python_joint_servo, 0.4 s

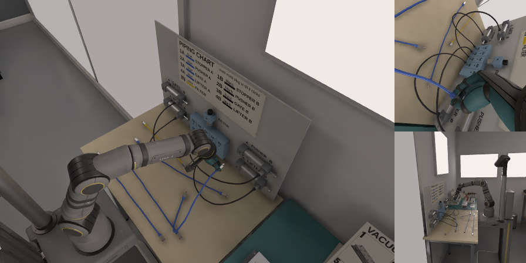R joints 49 16 35 91 2 50 -95, 522 -154 233, 26 -55 -80, 43 80 -41, 8, tips 13 28 104, 19 48 105, 4 49 105. Torso joints 568. Base. Camera 106 -515 1058, 43 49 -75, 76 -65 1
arm.servo_j([0.856, 0.278, 0.602, 1.583, 0.035, 0.876, -1.664])
arm.gripper.move(0.008)
arm.move_thumb(0.013, 0.028, 0.104)
arm.move_index(0.019, 0.048, 0.105)
arm.move_middle(0.004, 0.049, 0.105)
torso.move(0.568)
base.move(0.000, 0.000, 0.000)

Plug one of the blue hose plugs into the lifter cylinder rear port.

arm.servo_j([0.662, 0.609, 0.584, 1.329, -0.255, 0.902, -1.595])
arm.gripper.move(0.000)
arm.move_thumb(0.016, 0.049, 0.095)
arm.move_index(0.017, 0.035, 0.100)
arm.move_middle(0.004, 0.041, 0.101)
